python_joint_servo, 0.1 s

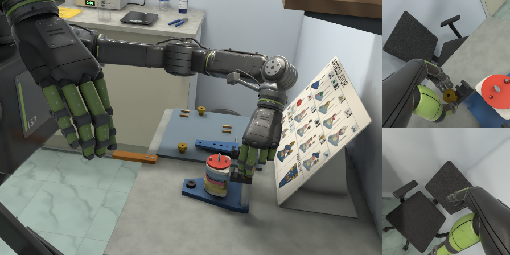R joints 149 61 -95 113 -84 114 -105, 356 -310 379, 0 0 -100, 86 -51 0, 96, tips 15 -12 123, 21 106 124, 4 106 125, -13 107 122, -28 104 102. L joints 87 15 -73 48 112 -84 -67, 580 42 124, 0 -3 -100, 16 99 -3, 23, tips 16 -27 124, 24 -66 125, 6 -64 126, -10 -43 56, -22 -41 51. Torso joints 379. Base. Camera 583 -726 645, -16 85 -49, 97 22 7
right.servo_j([2.593, 1.063, -1.667, 1.972, -1.459, 1.997, -1.838])
right.gripper.move(0.096)
right.move_thumb(0.015, -0.012, 0.123)
right.move_index(0.021, 0.106, 0.124)
right.move_middle(0.004, 0.106, 0.125)
right.move_ring(-0.013, 0.107, 0.122)
right.move_little(-0.028, 0.104, 0.102)
left.servo_j([1.524, 0.263, -1.269, 0.835, 1.961, -1.474, -1.167])
left.gripper.move(0.023)
left.move_thumb(0.016, -0.027, 0.124)
left.move_index(0.024, -0.066, 0.125)
left.move_middle(0.006, -0.064, 0.126)
left.move_ring(-0.010, -0.043, 0.056)
left.move_little(-0.022, -0.041, 0.051)
torso.move(0.379)
base.move(0.000, 0.000, 0.000)

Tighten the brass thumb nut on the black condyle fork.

right.servo_j([2.592, 1.062, -1.667, 1.971, -1.460, 1.996, -1.838])
left.servo_j([1.522, 0.278, -1.273, 0.871, 1.946, -1.446, -1.123])
left.gripper.move(0.028)
left.move_thumb(0.016, -0.025, 0.124)
left.move_index(0.024, -0.069, 0.125)
left.move_middle(0.006, -0.067, 0.126)
left.move_ring(-0.010, -0.043, 0.055)
left.move_little(-0.021, -0.041, 0.052)
